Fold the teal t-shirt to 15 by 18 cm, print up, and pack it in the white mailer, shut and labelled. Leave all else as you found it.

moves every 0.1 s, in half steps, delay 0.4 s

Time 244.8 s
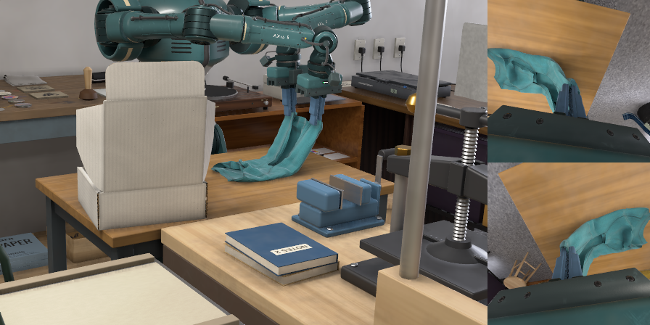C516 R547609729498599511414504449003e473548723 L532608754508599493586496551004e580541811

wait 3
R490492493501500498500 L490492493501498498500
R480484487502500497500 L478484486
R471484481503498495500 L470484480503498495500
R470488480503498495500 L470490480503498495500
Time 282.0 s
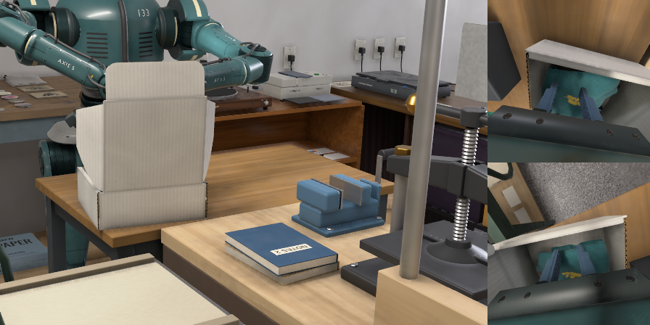C516 R427625641492600494461502592031e364542664 L454624659481598492539500408041e507569726

R503444507499500490500 L503446495498498489496e490460489
R505442508499500490500e480472509 L503444495498498489500e489456491
R506440506499500490500e480474509 L504444493499500487500
R506442509501500491500e482474510 L504444493499500487500
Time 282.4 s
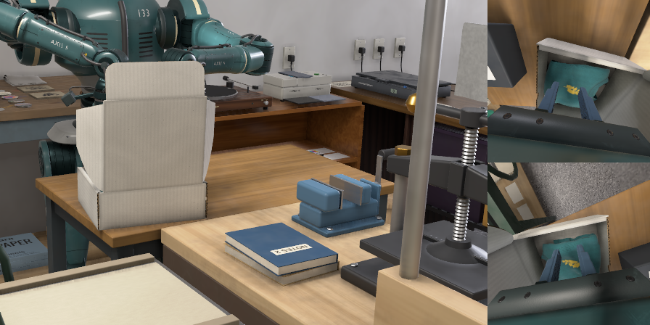C516 R427614643498600494460505592031e359537665 L455613658486599491539497408038e506563725

R506446506501500491500 L503446492498500489500
R504464505 L502466494
L501490498501500498497
hold
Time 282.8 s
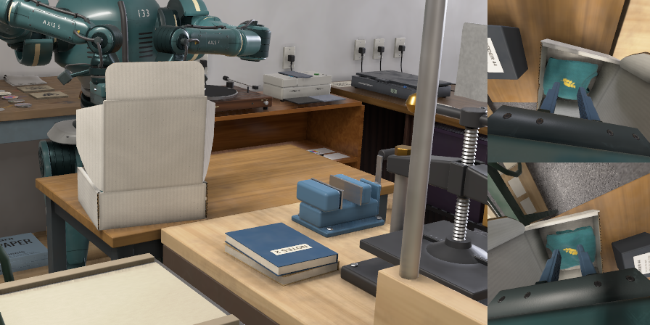C516 R428601644505600493461509592031e354531667 L455601657495599490539492408034e503554723

hold
R500500500
hold
L500500500
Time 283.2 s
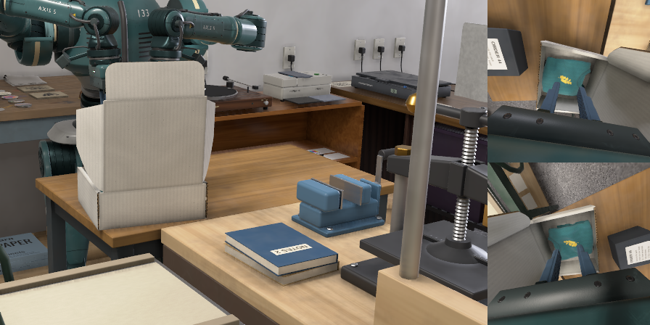C516 R429595645508599493461510592031e353530668 L456595657499599489539490408031e502551722

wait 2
R495482492501510498500 L511482498499488502500
R491462485504520498500 L520462494499478504500
R490454479505524496500 L525454495501474506500
R488458478505524496500 L525460495501474506500
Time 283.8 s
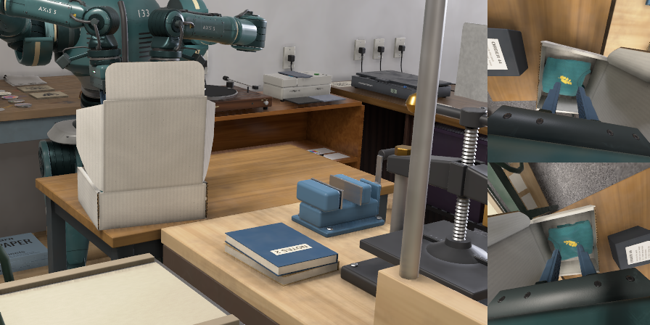C516 R429595645508599493461510592031e353530668 L456595657499599489539491408031e502551722

R489462474504524498500 L527462491501474506500
R490464475504524498500 L525466490501474506500
R492466476504524498500 L525468490501474506500
R491468473505526496500e501488506 L526470489499474504500
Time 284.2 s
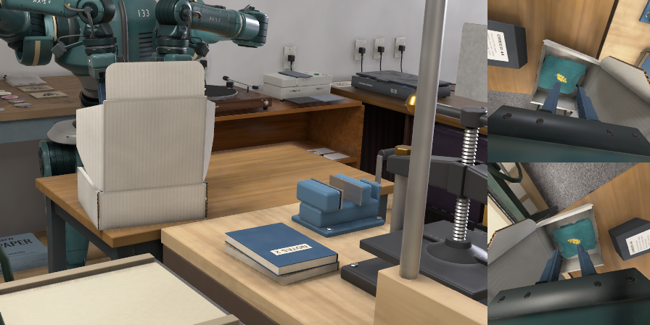C516 R427586641510599495476508597031e351528669 L460587655497599489555492417031e503548723

R492474471505524496500e504488505 L528474487499474504500
R492478468504524498500 L528476487501474506500
R491480463504524498500 L531478485501474506500
R491482458504524498500 L534480481501474506500
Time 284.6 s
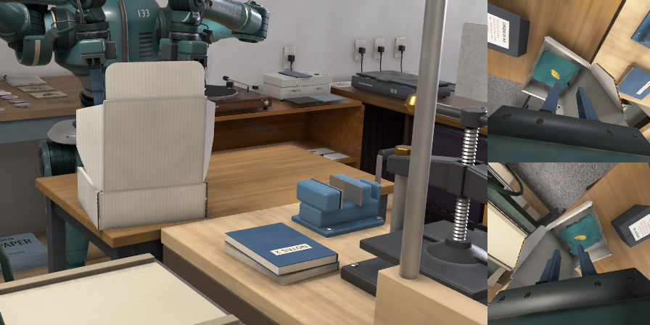C516 R425579636511599496495505600031e351526670 L466580653495599489570495429031e503545724

R492484454505526496500 L539480477501474506500
R494486451505526496500 L540482476499472504500
R494486451504524498500 L537484476501472503500
R496488455504524498500 L534486477499474504500
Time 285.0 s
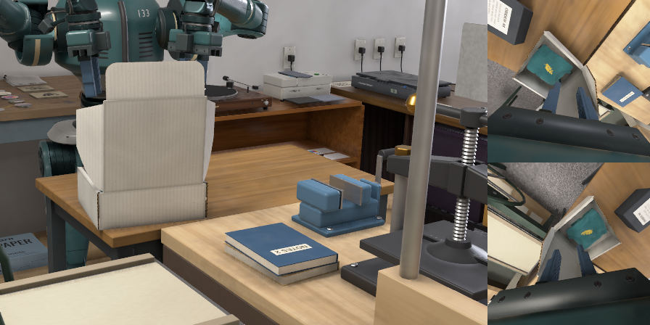C516 R423575628513599497513501599031e353525670 L472575650493599489583499444031e502542724

R497492465504526498500 L526490481501474506500
R498496477504524498500 L518496488501476506500
R499500487501514498500 L507502493501484503500
R501508496 L502508497
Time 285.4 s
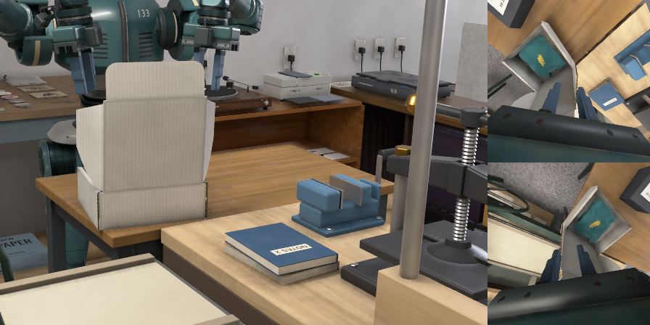C516 R421571618515599498531497595031e358527669 L480571645492599488592503462031e498540722

R500516500500500500500 L500516500
R500522500 L502520501e513506506
R500514500 L500516500
hold
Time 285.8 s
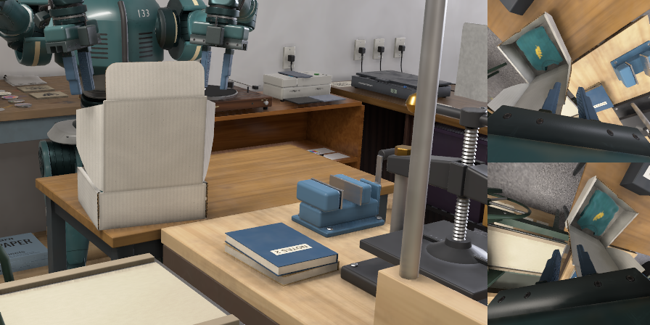C516 R421572615516599498542495591031e360528669 L482571643491599487596506473031e496540721

hold
R500500500
R500502500 L500502500
R499512502e497496501 L499510502
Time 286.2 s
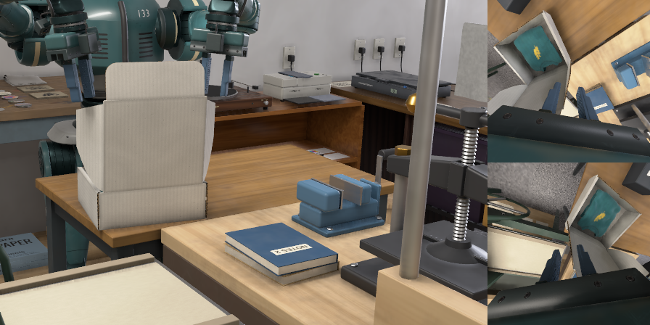C516 R421575615516599498542495591031e359529668 L482574643491599487596505473031e497541721

R499522502 L499520502
R499528502 L501530503
R498534503 L501534503
R499536502 L498536503
R499536504 L498534503
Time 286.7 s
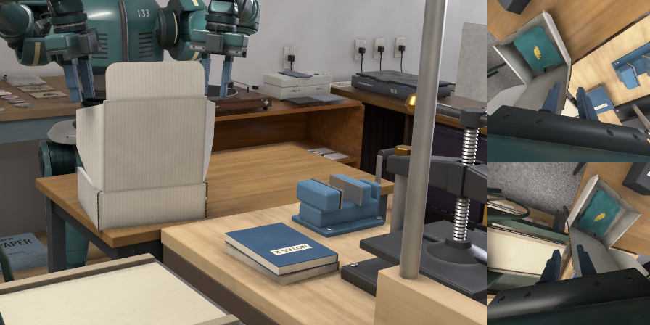C516 R421576615516599498541495591031e359529668 L482575643491599487596505473031e498542722

R498532503 L499532502
R499526502 L499526502
R500514500 L499514502
hold
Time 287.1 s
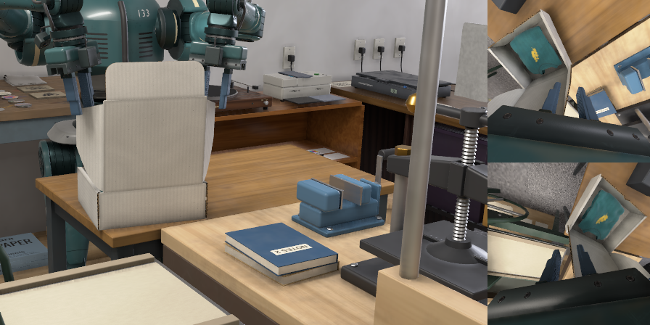C516 R420583615516599498541495591031e357532667 L482583643491599487596505473031e501547723

L500500500
R499500502500500500495 L500500500500500500495
hold
R500500500500500500495 L500500500500500500495
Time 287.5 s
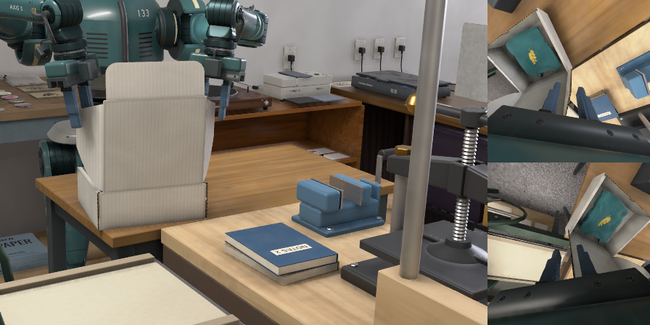C516 R420588616516599498541495591031e356533667 L482587644491599487596505473031e502549723

R500500500500500500495 L500500500500500500495
R500500500500500500495 L500500500500500500495
R500500500500500500495 L500500500500500500495
R500500500500500500495 L500500500500500500495
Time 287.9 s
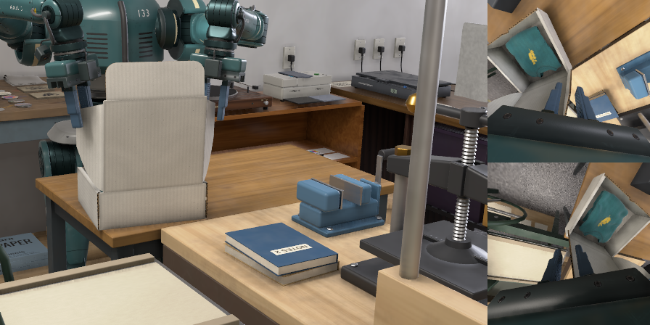C516 R420588616516599498542495591024e356533667 L482587644491599487596505473024e502549723

R500500500500500500495 L500500500500500500495
R500500500500500500496 L500500500500500500496
R500500500500500500497 L500500500500500500497
R500500500500500500497 L500500500500500500497
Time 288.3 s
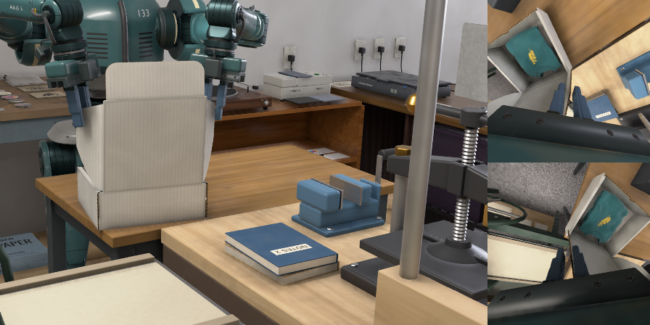C516 R420588616516599498541495591014e356533667 L482587644491599487596505473014e502549723

hold
R502500501500500500497 L500500500500500500497
hold
R502500501
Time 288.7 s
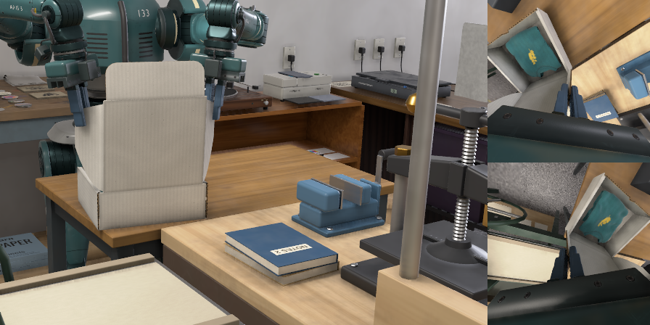C516 R420588616516599498542495591003e356533667 L482587644491599487596505473003e502549723

R502500501501500498505 L497500501500502500505
hold
hold
L498500499
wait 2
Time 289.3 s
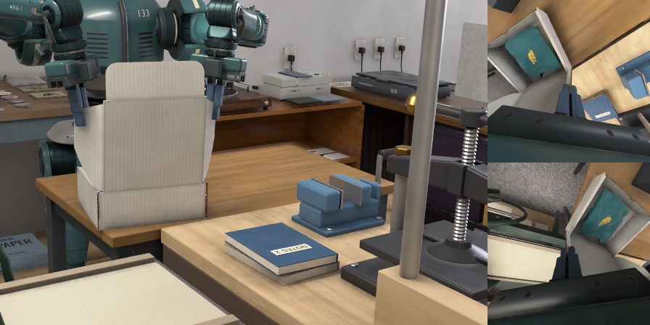C516 R420588616516599498542495591003e356533667 L482587644491599487596505473002e503549723

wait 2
R504500505500512500500 L493500500498490499500
R505500510500524500500 L489500502498480499500
R506500513499528502500e496484507 L486500503498476499500
R506500513499528502500e498482506 L486500503498476499500
R507502514497528501500e497484505 L486500503497476498500
R506502513497526501500 L486500503497476498500
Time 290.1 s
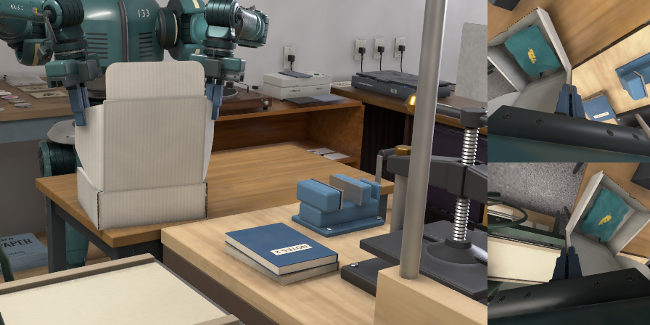C516 R421588617515599496550496587003e355532667 L481587644493599486598504480002e503549723

R506502513498526499500 L486500503497476498500
R506502513498526499500 L486500503497476498500e502492504
R506502513497524501500 L486500503495478497500
R506502513496524499500 L486500503494478498500
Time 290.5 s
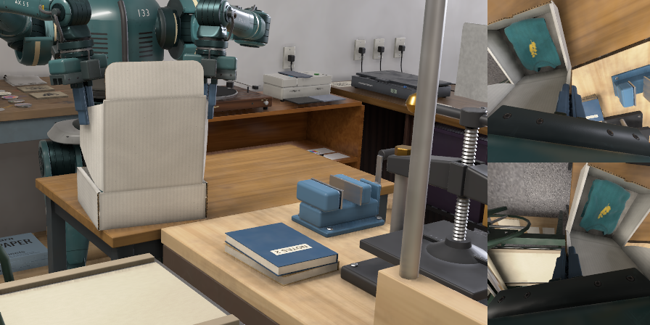C516 R422588619513599490567498574003e354529668 L479587645497599484600502499002e504549724

R506502513497524498500 L486500503494478498500
R506504513497524498500 L486500503494476498500
R507504514495526497500e503482507 L484502502492474497500
R506504516495526497500 L483502504492474497500
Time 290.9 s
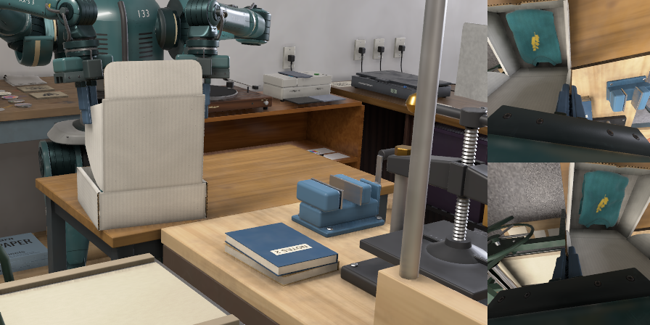C516 R423588622512598484580500560003e353526669 L476588646503598481599501517002e504547724

R505506515493524496500 L485504505491476499500
R505506515493522496500 L487504506489478498500
R501508513492516495500e488502500 L488504507488484497500
R498508513491510496500e482508498 L489504510488490497500
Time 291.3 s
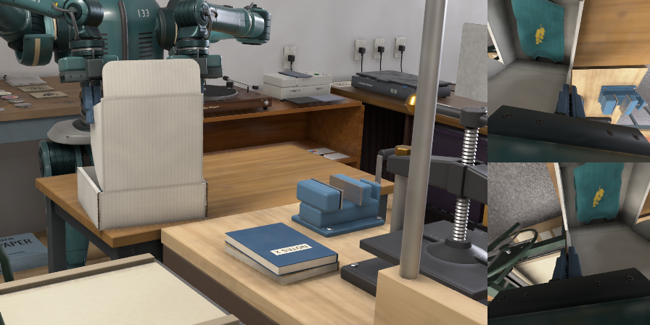C516 R424589625511597478590500544003e353523671 L473588647509597478594500535002e504547724

R494510513489504495500 L490506512486496496500
R492510516487502494500 L490508515484500495500
R491512518484500495500e473506501 L491510518483500494500
R492516519483500494500e469516499 L490512520480500494500
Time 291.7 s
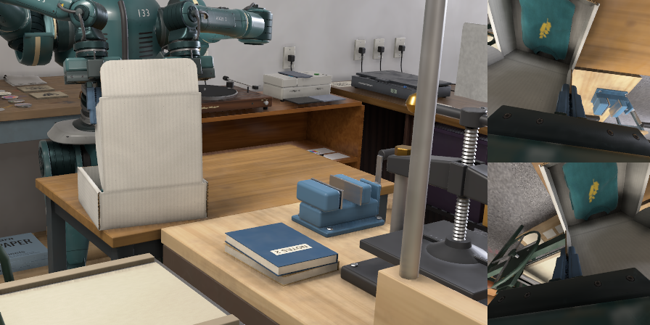C516 R425590628511595470595499532003e350523671 L471589648514595472588501547002e506547725

R490518520481500492500e471514500 L488514518478502493500e522500517
R490520520481500492500e477508502 L488514518478502493500
R490520520479500491500e479516499 L489514521479500491500
R491522521479500491500e478530493 L490518520478500490500
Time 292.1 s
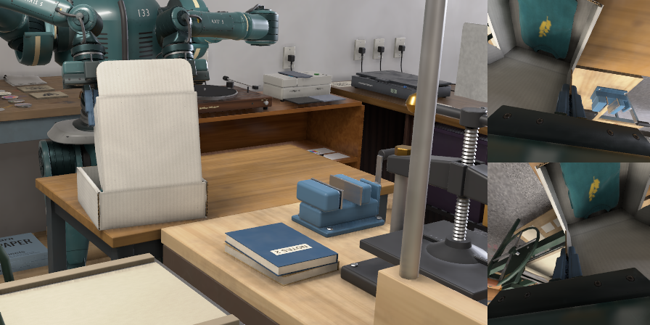C516 R423592631516589458595498532003e344524672 L469592652519590460588502547002e511549728

R491524518479500491500e483530494 L488518518478502493500
R492524516481500492500 L489518517478502493500
R493524515480500494500 L489518517480502494500
R494522513482500495500 L490516515480502494500
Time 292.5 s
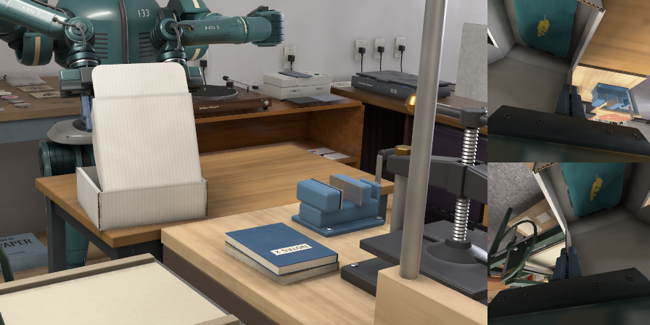C516 R422596636522580445595496532003e338528672 L467596656526581447588503547002e514549731

R495524511483500494500e498536489 L491516513480502494500
R493524510483502494500e494548487 L491516511480502494500
R493526510483502494500 L491518511481502492500
R495526508482500495500 L491518511481502492500
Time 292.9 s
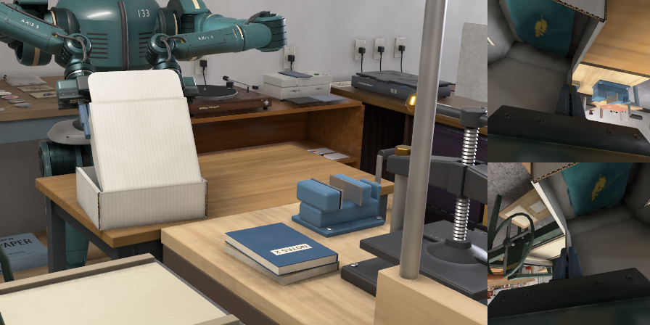C516 R420600639527570434594495533003e336532671 L466600660531570436588504547002e515552731

R496526507482500495500 L491518511480504494500
R496526507482502495500e505540489 L492518509482504495500
R496526507483502494500e505552492 L492520509483504494500
R497524505484502495500e504546493 L492518509483504494500e493512496
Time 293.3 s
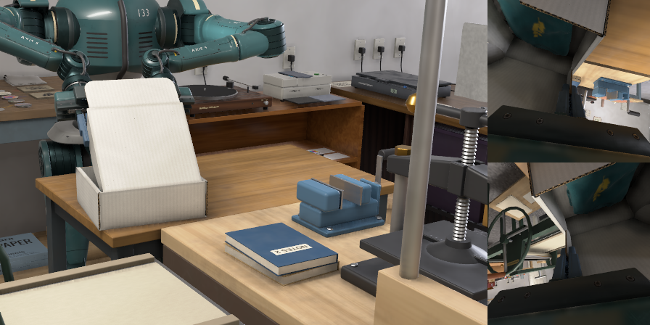C516 R419604642531558425594493534003e335541669 L465604662535559427588505547002e514556731

R497516501489500498500 L492510505e495508497
R499508497 L494500501496502499500e498504499
Le502500501
hold
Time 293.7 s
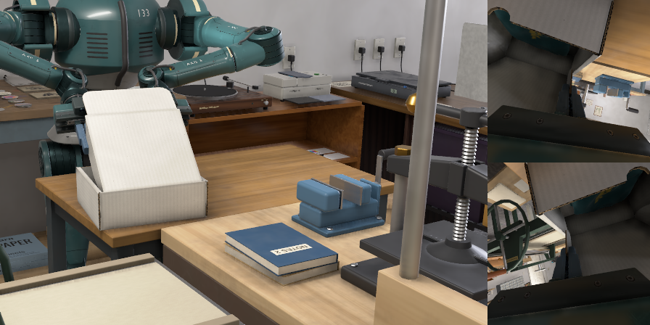C516 R418609644534547418593492535003e335550667 L464609664537547420589506545003e512561729

L496498499499504502519
hold
hold
L501500498
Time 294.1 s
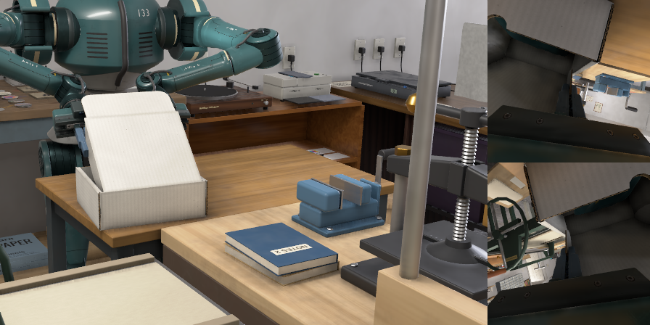C516 R418609644535545418593492535003e335551667 L464609664538546420589506546003e512561729

hold
hold
L499498502
L492490519
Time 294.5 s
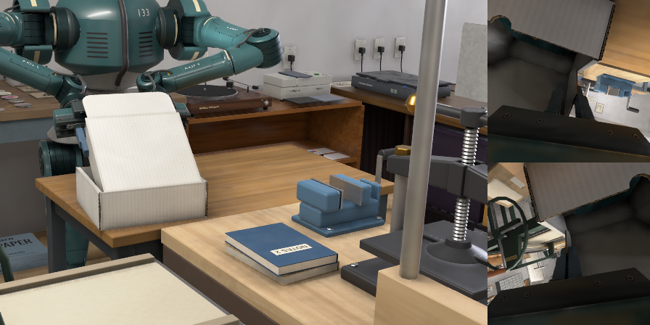C516 R418609644535545418593492535003e336551667 L464609664537546419589507544022e512561729

L484480535500500500503
L484478540
L490480537e497488498
L501482532
L511484531
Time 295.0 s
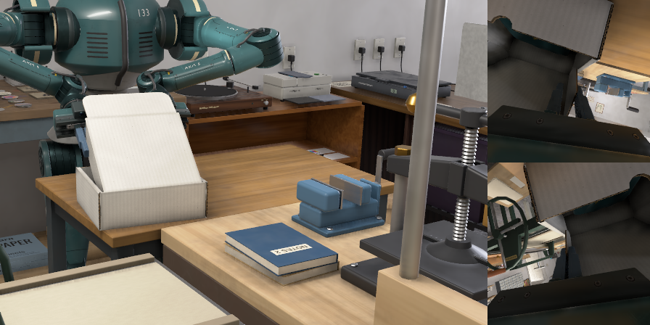C516 R418609644535545418593492535003e336551667 L463608667536546419589507544022e513561730

L527486532
L539488535
L553490537e548486548
L558492535e548482558
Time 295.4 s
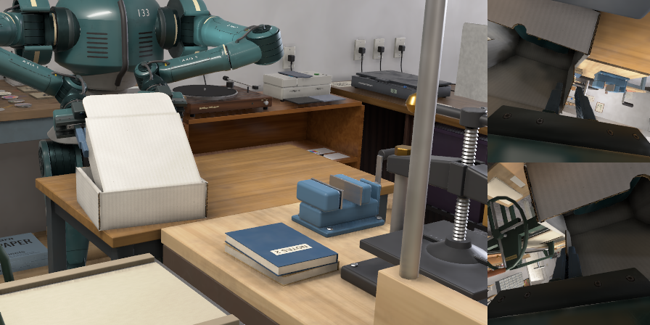C516 R418609644535545418593493535003e336551667 L461603675536546419590507544025e514559731

L550494523504508498500e550476563
L534494506508516495500
R499502497502502501500 L527494499509518494500
L523496501509520494503
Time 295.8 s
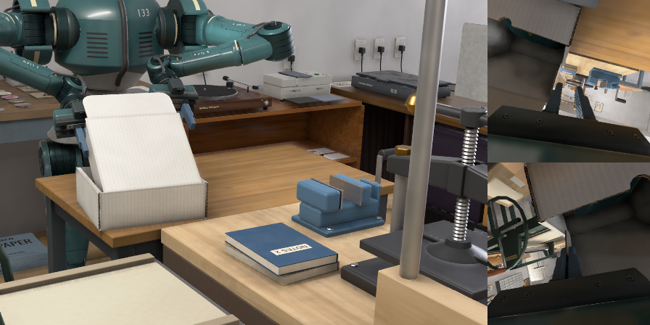C516 R418609644535545418593493535003e336552667 L471601683537545419589507544025e524556741

L519492500507520493500
L517492499506520494500
L514492500505522496500
L511490502503522495503
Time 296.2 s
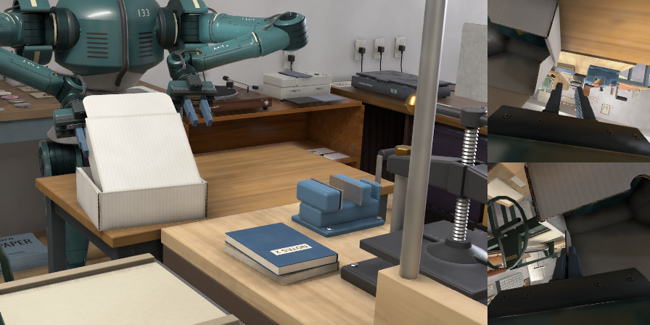C516 R418609644534545417593493535003e336551667 L478599684529549418594502534025e532551753

L503492502502522494503
L499494502501524496500e510488543
L493494503499526497500
L490494505499526497500
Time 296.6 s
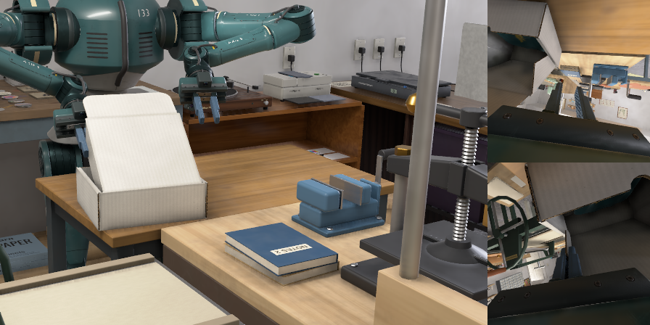C516 R418609644534545417593493535003e336551667 L482598684518551416598497519028e537548764

L482496505501528496500
L477498506501530496500
L475498505499530497500
L477498506497530498500
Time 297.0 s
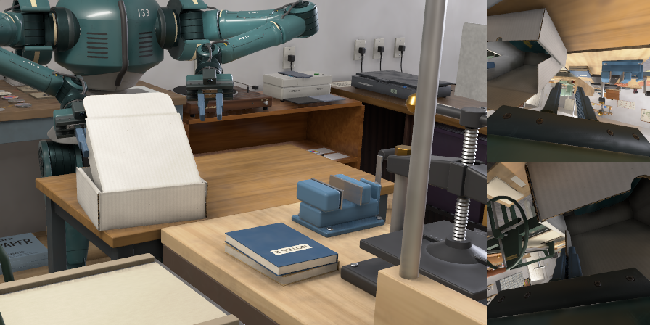C516 R418609644534545417593493535003e336551667 L481596685504551414600494501028e539546773

L481498504495528497500
L484496502492526497500
L489494498491526496500
L495494497491524496500
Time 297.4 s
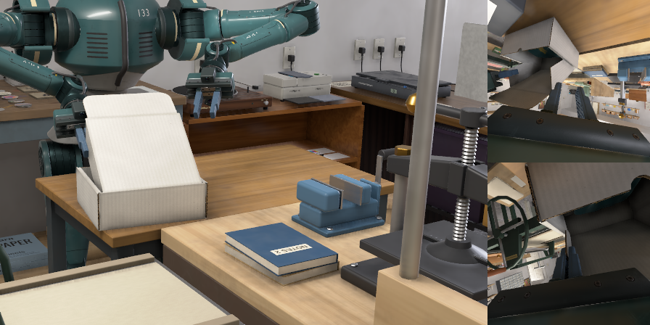C516 R418609644534545417593493535003e336551667 L476595686487551415597491479028e540546779

L499492494491522496500
L502490494489522495500
L504490493486522496500
L504488493484520495500
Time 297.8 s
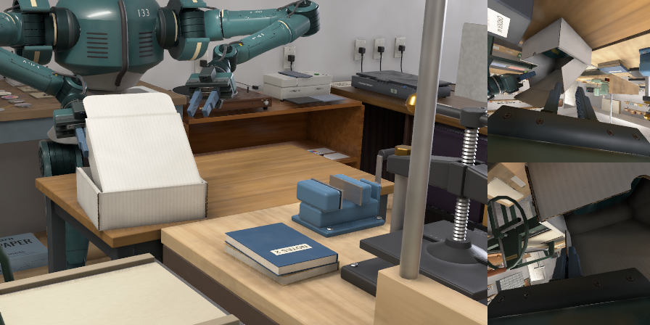C516 R418609644534545417593493535003e336551667 L473595687471546416591487461028e541546783

L504488493484520495500
L504488493484522495500
L503488495482522495500
L502486497480522494500
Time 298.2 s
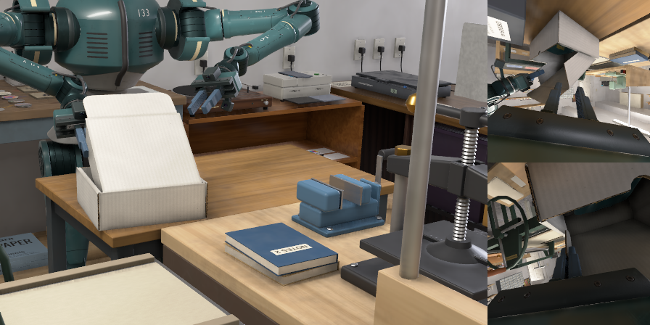C516 R418609644534545417593493535003e336551667 L474592685459540418583480449028e541547787

L499486497480522494500
L497488498480522494500
L497490498478522493500
L497490498478522493500
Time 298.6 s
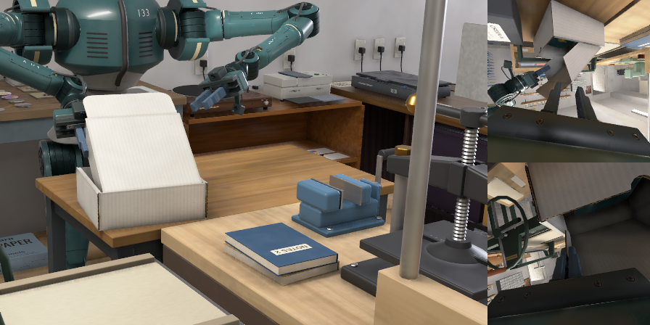C516 R418609644534545417593493535003e336551667 L474589684447531421573469439028e541550789

L493490496477522495500
L492492495476524494500e499534487
L490494493476524494500
L490494493476524494500
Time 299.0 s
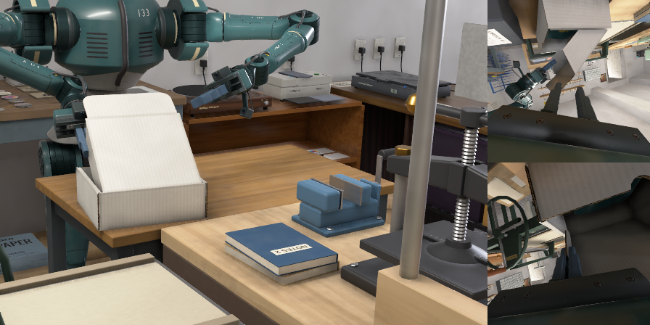C516 R418609644534545417593493535003e336551667 L474587684436522426561456434028e541556789

L488494492476524494500
L488496492476524494500
L487498494473524494500
L485498493473526494503
